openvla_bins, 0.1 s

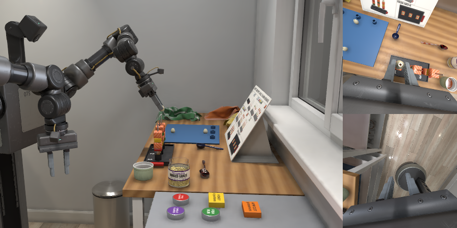R -347 177 1124, 0 98 21, -89 10 -44, 32. L -46 -32 1601, 53 83 15, -6 22 -97, 23. Base. Camera 511, 0 -98 -21

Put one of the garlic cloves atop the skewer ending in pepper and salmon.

128 128 128 128 128 128 75 128 128 128 128 128 128 45 128 128 128
